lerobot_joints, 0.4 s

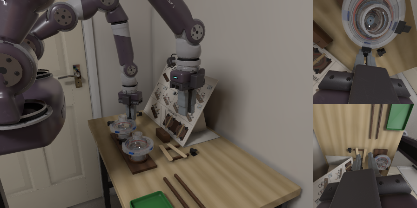R joints -2 24 25 87 0 44 76, 485 -175 232, 1 0 -100, -96 -27 -1, 20. L joints -1 54 2 116 2 9 -134, 417 181 74, 0 0 -100, -73 68 -1, 11. Torso joints 830. Base. Camera 161 -704 483, 37 86 -35, 92 -40 -1
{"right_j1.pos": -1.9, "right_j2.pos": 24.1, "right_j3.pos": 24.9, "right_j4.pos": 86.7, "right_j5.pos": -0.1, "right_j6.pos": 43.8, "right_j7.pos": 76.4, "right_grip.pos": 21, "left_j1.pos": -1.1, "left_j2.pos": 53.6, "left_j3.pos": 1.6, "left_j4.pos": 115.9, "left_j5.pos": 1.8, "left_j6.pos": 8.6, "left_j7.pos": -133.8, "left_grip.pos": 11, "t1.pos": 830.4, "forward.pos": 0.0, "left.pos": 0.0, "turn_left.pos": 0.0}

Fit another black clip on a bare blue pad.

{"right_j1.pos": -1.9, "right_j2.pos": 24.0, "right_j3.pos": 24.9, "right_j4.pos": 86.8, "right_j5.pos": 0.0, "right_j6.pos": 43.7, "right_j7.pos": 76.2, "right_grip.pos": 21, "left_j1.pos": -1.9, "left_j2.pos": 53.3, "left_j3.pos": 2.1, "left_j4.pos": 116.8, "left_j5.pos": 2.4, "left_j6.pos": 7.5, "left_j7.pos": -133.5, "left_grip.pos": 0, "t1.pos": 830.3, "forward.pos": 0.0, "left.pos": 0.1, "turn_left.pos": 0.0}
